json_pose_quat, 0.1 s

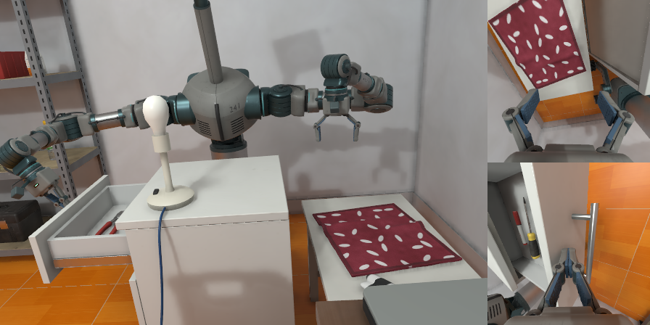R 545 -432 628, 0 55 -83, -1 -83 -55, 0. L 427 377 740, -1 1 -100, -29 -96 -1, 96. Base. Camera 1443 160 1031, -95 -7 -32, -4 99 -9
{"right": {"position": [0.545, -0.432, 0.628], "rotation": [0.287, -0.958, 0.005, 0.000], "gripper": 0.000}, "left": {"position": [0.427, 0.377, 0.740], "rotation": [0.005, -0.989, 0.146, 0.004], "gripper": 0.096}, "base": [0.000, 0.000, 0.000]}

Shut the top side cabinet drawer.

{"right": {"position": [0.545, -0.388, 0.628], "rotation": [0.291, -0.957, 0.008, 0.000]}, "left": {"rotation": [0.004, -0.989, 0.146, 0.004]}}
